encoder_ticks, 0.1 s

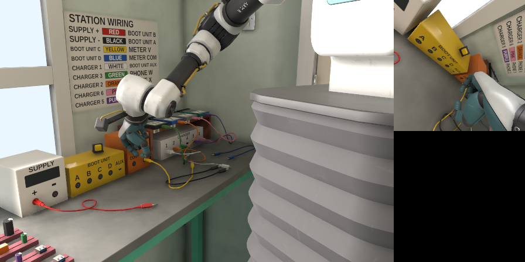R joints -45 72 115 28 -88 105, 181 -546 82, -41 -2 -91, 22 -97 -8, 11, tips 17 29 106, 17 66 108, 7 44 74, -10 40 66, -21 39 60. Torso joints 434. Base. Camera 459 294 361, -46 -86 -23, -88 47 0
1540,2867,3359,2366,1046,3243,11,17,29,106,17,66,108,7,44,74,-10,40,66,-21,39,60,434,0,0,2048

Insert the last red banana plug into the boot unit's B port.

1565,2880,3338,2454,1070,3038,11,17,29,106,17,65,108,7,44,73,-10,40,66,-21,39,59,434,0,0,2048
